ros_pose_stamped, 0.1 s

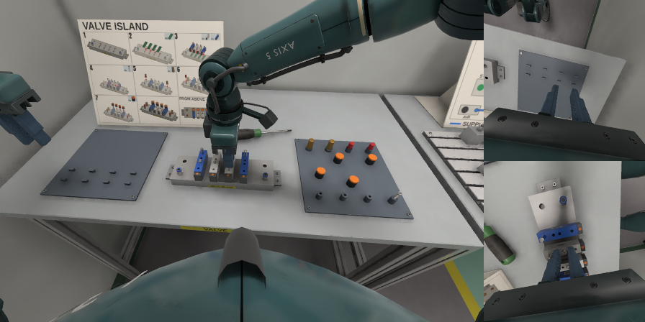R 440 30 65, 0 -1 -100, -100 6 0, 15. L 415 410 155, 0 0 -100, 7 100 0, 24. Base. Head 0 48. Camera 108 0 428, 67 0 -74, 0 -100 0
right_pose: {position: {x: 0.4404, y: 0.0299, z: 0.0650}, orientation: {x: 0.684, y: -0.730, z: 0.002, w: 0.004}}
right_gripper: {position: 0.0154}
left_pose: {position: {x: 0.4148, y: 0.4103, z: 0.1553}, orientation: {x: 0.036, y: 0.999, z: -0.002, w: 0.001}}
left_gripper: {position: 0.0241}
base: {forward: 0.0000, left: 0.0000, turn_left: 0.000}
head: {pan: 0.000, tilt: 0.838}

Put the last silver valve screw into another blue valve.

right_pose: {position: {x: 0.4402, y: 0.0273, z: 0.0819}, orientation: {x: 0.707, y: -0.707, z: 0.002, w: 0.004}}
right_gripper: {position: 0.0194}
base: {forward: 0.0000, left: 0.0002, turn_left: 0.000}
